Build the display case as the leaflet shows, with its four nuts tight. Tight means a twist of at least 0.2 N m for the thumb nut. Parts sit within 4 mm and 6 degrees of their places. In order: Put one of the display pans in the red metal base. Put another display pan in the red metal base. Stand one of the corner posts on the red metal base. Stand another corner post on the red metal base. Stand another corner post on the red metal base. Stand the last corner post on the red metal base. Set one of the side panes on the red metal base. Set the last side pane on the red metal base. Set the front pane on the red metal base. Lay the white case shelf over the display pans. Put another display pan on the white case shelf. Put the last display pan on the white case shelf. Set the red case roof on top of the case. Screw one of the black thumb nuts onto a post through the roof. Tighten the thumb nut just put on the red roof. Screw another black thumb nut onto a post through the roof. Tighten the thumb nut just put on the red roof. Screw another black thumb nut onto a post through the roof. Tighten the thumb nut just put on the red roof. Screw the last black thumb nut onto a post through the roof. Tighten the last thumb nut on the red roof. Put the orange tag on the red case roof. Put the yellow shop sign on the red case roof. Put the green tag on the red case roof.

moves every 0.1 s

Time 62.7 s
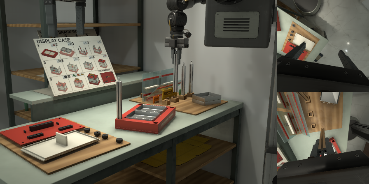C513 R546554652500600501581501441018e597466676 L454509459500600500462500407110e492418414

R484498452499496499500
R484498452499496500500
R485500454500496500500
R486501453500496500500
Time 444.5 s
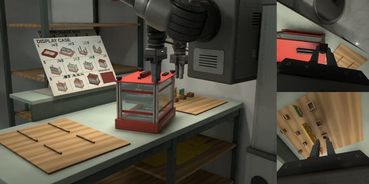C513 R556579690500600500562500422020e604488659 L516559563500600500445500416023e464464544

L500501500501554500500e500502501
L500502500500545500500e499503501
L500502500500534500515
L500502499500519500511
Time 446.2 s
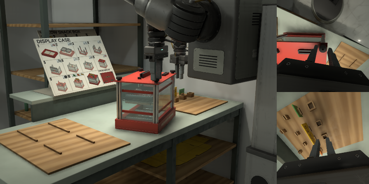C513 R556579690500600500562500422020e604488659 L516557563500600500455500411034e465462543

L500500499500443500500e501497500
L500501500500443500500e501497499
L500500500500443500500e501497499
L500500500500443500500e501497499
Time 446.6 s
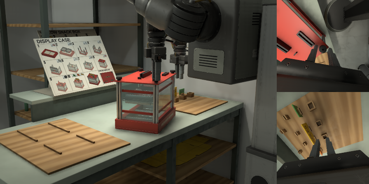C513 R556579690500600500562500422020e604488659 L516557563500600500531500405034e465460543

L500499500500443500500e501496499
L500500499500443500500e501496499
L500501499500443500500e502497499
L500501499500442500500e502497500
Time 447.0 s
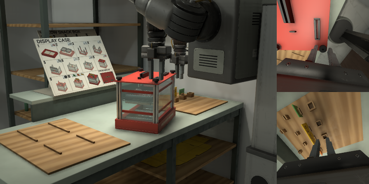C513 R556579690500600500562500422020e604488659 L516557563500600500589500455034e466459542

L500500500500443500500e502497500
L500499501500443500500e502496500
L500500500500443500500e502497500
L500500500500442500500e502497500
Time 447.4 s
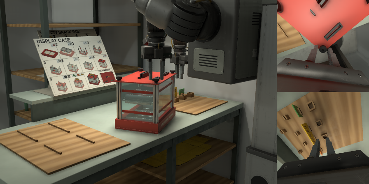C513 R556579690500600500562500422020e604488659 L516557563500600500595500530034e467458542

L500500500500442500500e503497500
L500500500500443500500e503496500
L500499500500443500500e503496500
L500499500500442500500e503496500
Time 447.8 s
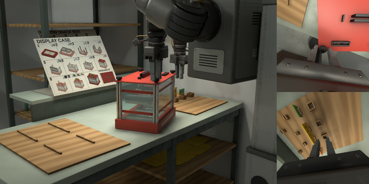C513 R556579690500600500562500422020e604488659 L516557563500600500546500589034e467456542

L500500500500443500500e503497500
L500500500500443500500e503497500
L500500500500443500500e502497499
L500500500500444500500e502497499
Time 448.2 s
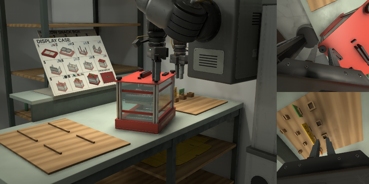C513 R556579690500600500562500422020e604488659 L516557563500600501470499595034e469455542

L500500499500443500500e502497499
L500500499500445499500e501496499
L500500499500454499500
L500500500500464500500
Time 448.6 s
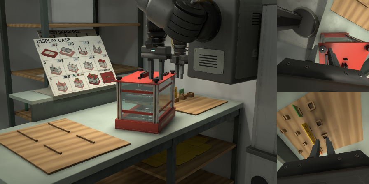C513 R556579690500600500562500422020e604488659 L516557563500600501414500551034e469453542

L501503500500473500500
L501506500500479500500
L501505499500487500500
hold
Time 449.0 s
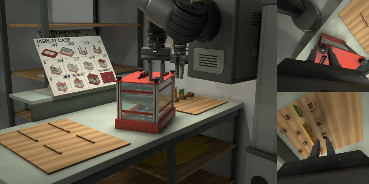C513 R556579690500600500562500422020e604488659 L517559563500600501403500523034e470455543

hold
L500500500
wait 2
L500500500500500500466
hold
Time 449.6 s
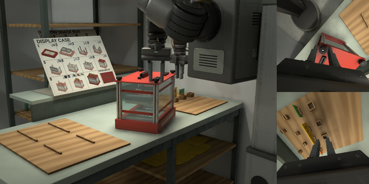C513 R556579690500600500562500422020e604488659 L517559563500600501402500522034e470455543

hold
hold
L500500499500501500500
L500500500500508500500
L499501500500516500500
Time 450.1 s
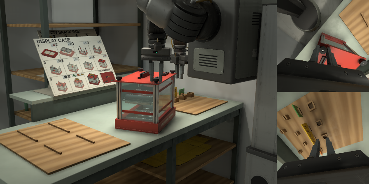C513 R556579690500600500562500422020e604488659 L517559563500600501403500526024e469455543

L499501500500523500500
L499501500500529500500
L499501500500540500500e499501500
L499501500500551500500e500501500
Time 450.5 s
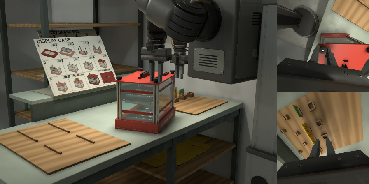C513 R556579690500600500562500422020e604488659 L516559563500600501421500561024e468456543

L499501500500557501500
L499501500500559501500
L499501500500559500500
L500501500500559500500e498504500
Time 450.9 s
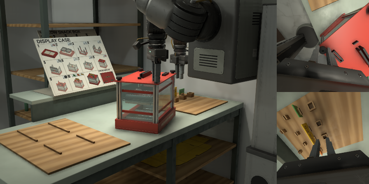C513 R556579690500600500562500422020e604488659 L516559563500600500486500599024e467457543

L500501500500560500500e500502501
L500500500500560501500
L500500500500560500500
L500500500501559500500
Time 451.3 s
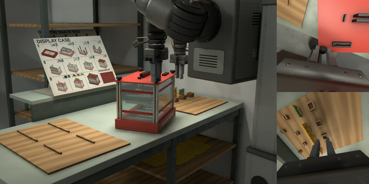C513 R556579690500600500562500422020e604488659 L516559563500600500562500578024e467458543

L500500500501559500500e498503500
L500500500500559500500e499502500
L500500500500558500500e499502500
L500500501500558500500e498504500
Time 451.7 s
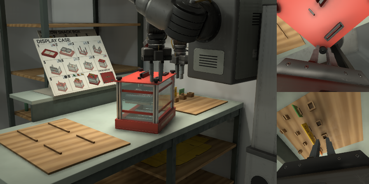C513 R556579690500600500562500422020e604488659 L516559563500600500600500509024e466460543

L500500501500559500500e498504501
L500500501500559500500e498504500
L499500500501559500500e498503500
L499500500501558500500e498503500
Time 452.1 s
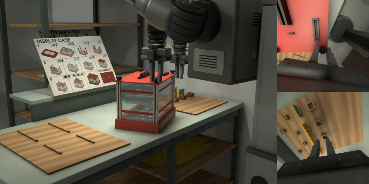C513 R556579690500600500562500422020e604488659 L516559563500600500576500435024e466461543

L499500500500559500500e498504501
L499500500500559500500e499504500
L499500500500559500500e499503500
L500500500500559500500e499503501
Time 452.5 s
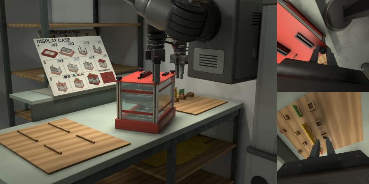C513 R556579690500600500562500422020e604488659 L516559563500600500506500400024e465463543

L500500500500559501500e499503501
L500500500501559500500e499503501
L500500500501559500500e499503500
L500500500500557500500e499503500
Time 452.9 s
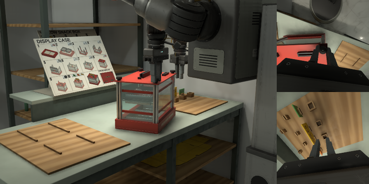C513 R556579690500600500562500422020e604488659 L516559563500600500432500426024e464464544

L500500500500548500500e499503500
L500500500500535500514
L500500500500520500510
hold
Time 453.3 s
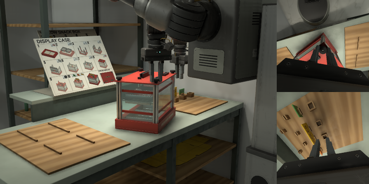C513 R556579690500600500562500422020e604488659 L516559563500600500406500467024e464465544

hold
hold
hold
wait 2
L500497500500492500500
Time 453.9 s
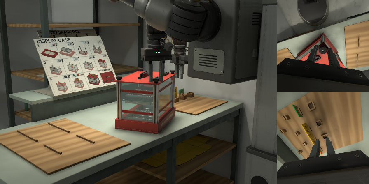C513 R556579690500600500562500422020e604488659 L516559563500600500404500470034e464465544

L500494500500484500500
L500494500500477500500
L500497500500472500500
L500499500500461500500
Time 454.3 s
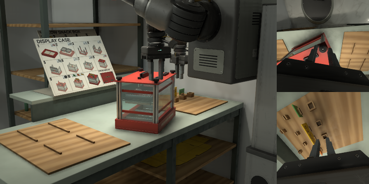C513 R556579690500600500562500422020e604488659 L516557563500600500417500445034e464463543

L500500500500451500500e503495499
L500500500500445500500e503494499
L500499500500443500500e503494499
L500499500500443500500e502496499
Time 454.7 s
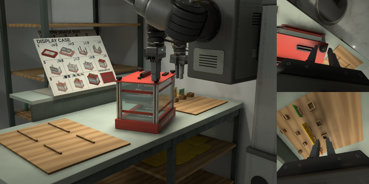C513 R556579690500600500562500422020e604488659 L516557564500600500473500404034e465461543

L500500499500443500500e502497500
L500500499500443500500e502497500
L501500500500443500500e502497500
L501500500500442500500e502497500
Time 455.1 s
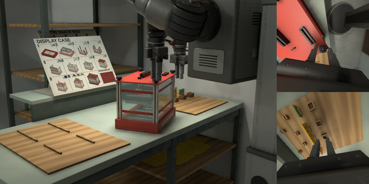C513 R556579690500600500562500422020e604488659 L516557563500600500549500413034e466460543

L500500500500443500500e502497500
L500500500500443500500e502496500
L500500500500442500500e502496500
L500499500500443500500e502496499
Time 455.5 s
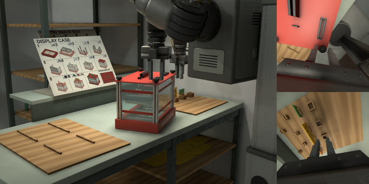C513 R556579690500600500562500422020e604488659 L516557563500600500593500463034e466459543

L500499499500443500500e502496499
L500500499500443500500e502497499
L500500500500443500500e502497500
L500500500500444500500e503497500
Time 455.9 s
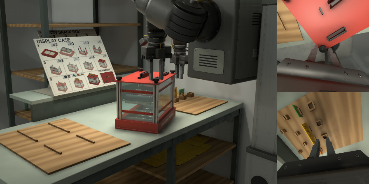C513 R556579690500600500562500422020e604488659 L516557563500600500588500548034e467457542

L501500500500443500500e503496500
L501500500500442500500
L500500500500443500500
L500499500500443500500
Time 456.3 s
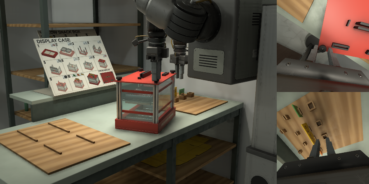C513 R556579690500600500562500422020e604488659 L517557563500600500527500596034e468456542

L500499500500443500500e503495499
L500499500500444500500e503494499
L499500500500443500500e503495499
L500500500500443500500e502496500
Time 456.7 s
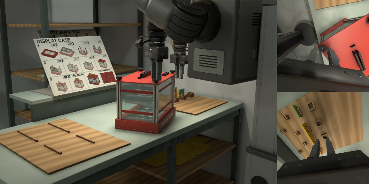C513 R556579690500600500562500422020e604488659 L516557563500600501452499588034e469454542

L500501500500444500500e502497500
L500500499500453500500e501497500
L500500499500464499500e500498500
L500503499500473499500e500501502
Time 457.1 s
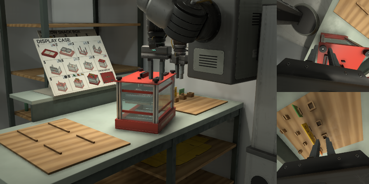C513 R556579690500600500562500422020e604488659 L516557563500600500409500541034e470453542

L500507499500479500500e500505503
L500506499500487500500e500505503
hold
hold
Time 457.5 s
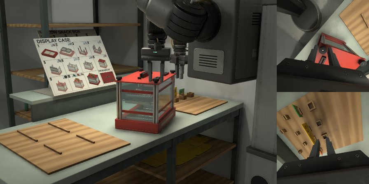C513 R555579690500600500562500422020e604488659 L516559563500600501402500522034e469454543

hold
hold
L500500500500500500466
hold
hold
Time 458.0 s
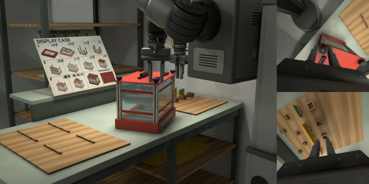C513 R556579690500600500562500422020e604488659 L516559563500600501402500522030e469455543

hold
hold
hold
L500500500500505500500
L500500500500512500500
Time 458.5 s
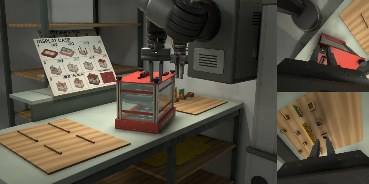C513 R556579690500600500562500422020e604488659 L516559563500600501403500524024e469455543

L500500500500519500500
L501500500500525500500
L501500500500534500500
L501500500500546500500e500501500
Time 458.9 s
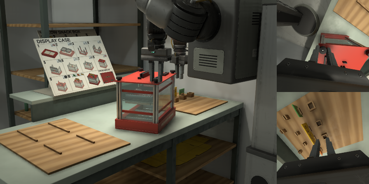C513 R555579690500600500562500422020e604488659 L516559563500600500416500555024e469456543

L500500500500554500500
L500500500500559500500
L500500500500559501500
L500500500500559501500e499502501
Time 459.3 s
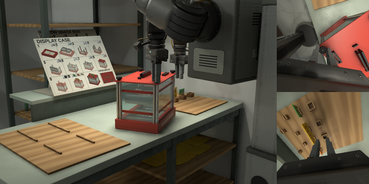C513 R556579690500600500562500422020e604488659 L516559563500600500478500597024e468457543

L500500500501559500500e499501500
L500500500501559500500
L500500500500558500500
L500499500500558500500
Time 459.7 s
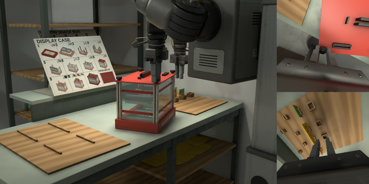C513 R556579690500600500562500422020e604488659 L516559563500600500555500584024e467458543

L500499500500558500500e499502499
L500499499501559500500e499501499
L500499499501559500500e499501499
L500499500500559500500e498503500
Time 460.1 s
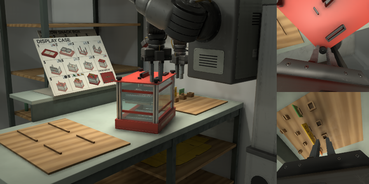C513 R556579690500600500562500422020e604488659 L516559563500600500598500520024e466460543

L500499500500559500500e499503500
L500499500500559500500e499503500
L500499500500559500500e498503500
L500499500500559500500e498503500
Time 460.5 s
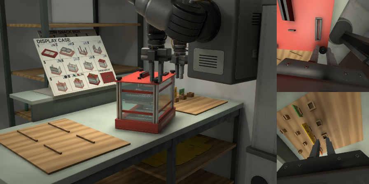C513 R556579690500600500562500422020e604488659 L516559563500600500582500443024e466461543

L500499500501559500500e498502500
L499499500501559500500
L499498500501559500500
L499498500500559501500
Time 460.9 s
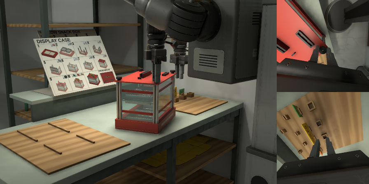C513 R556579690500600500562500422020e604488659 L516559563500600500516500401024e465463544

L499498500500559501500e500501499
L499499500500558500500e500500499
L499499500500559500500
L500499500501558500500
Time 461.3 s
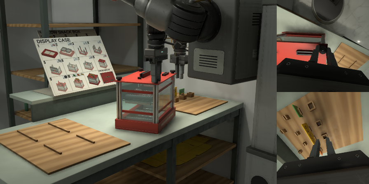C513 R556579690500600500562500422020e604488659 L516559563500600500440500420024e464464544

L500499500501553500500
L500499500500542500500
L500500500500527500515e501499501
L500500500500513500510e502497500
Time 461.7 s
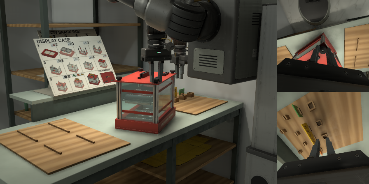C513 R555579690500600500562500422020e604488659 L516559563500600500406500467024e464465544

Le501498500
hold
L500499500500500500500
hold
